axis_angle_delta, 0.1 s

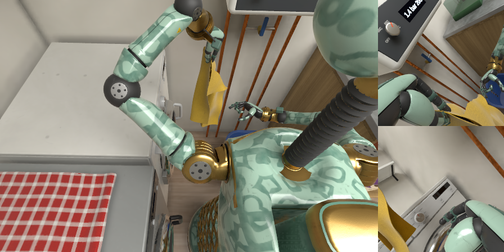R 399 14 779, -46 89 0, 89 46 1, 38, tips 13 5 104, 13 74 105, 5 37 62. L 369 150 1070, 1 0 -100, -79 62 -1, 0, tips 6 -31 104, 15 -40 104, 5 -37 52. Camera -115 217 1439, 56 -1 -83, 1 -100 2

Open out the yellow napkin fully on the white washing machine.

right position: -0.2 0.4 0.0; rotation: -0.10 0.80 -0.59 1.7; gripper: 3.5; thumb: 0.0 0.3 0.0; index: 0.0 -0.2 0.0; middle: 0.0 0.0 0.0
left position: 0.0 0.0 0.0; thumb: 0.9 -2.2 -0.9; index: 0.4 1.9 -1.1; middle: 0.0 0.0 0.1
